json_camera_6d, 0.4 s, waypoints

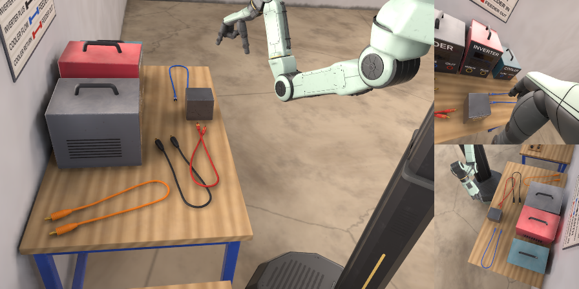R 59 -399 1457, -8 79 61, -85 -37 36, 81, tips 20 -13 147, 20 121 150, 8 53 90, -13 48 80. Base. Camera 1725, 8 -79 -61
{"arm": {"position": [0.059, -0.399, 1.457], "rotation": [-0.513, 0.492, -0.703, -0.854, -0.373, 0.362], "gripper": 0.081, "thumb": [0.020, -0.013, 0.147], "index": [0.020, 0.121, 0.150], "middle": [0.008, 0.053, 0.090], "ring": [-0.013, 0.048, 0.080]}, "base": [0.000, 0.000, 0.000]}

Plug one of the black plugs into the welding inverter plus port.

{"arm": {"position": [0.054, -0.355, 1.493], "rotation": [-0.513, 0.493, -0.703, -0.854, -0.373, 0.362], "gripper": 0.081, "thumb": [0.019, -0.013, 0.148], "index": [0.020, 0.125, 0.148], "middle": [0.008, 0.053, 0.089], "ring": [-0.013, 0.048, 0.080]}, "base": [0.000, 0.000, 0.000]}
